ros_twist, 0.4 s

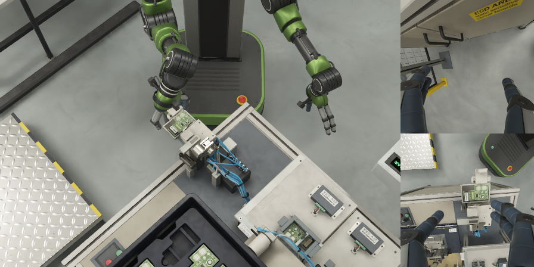R 553 -121 892, -2 3 -100, -72 69 4, 86, tips 0 -52 145, 12 51 146, -12 51 147. L 407 401 595, 37 20 -91, -80 -44 -42, 126, tips 0 75 145, 12 -74 147, -12 -74 147. Camera 1302 19 2380, -42 -3 -91, -3 100 -2

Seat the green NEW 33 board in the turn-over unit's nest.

finished: true
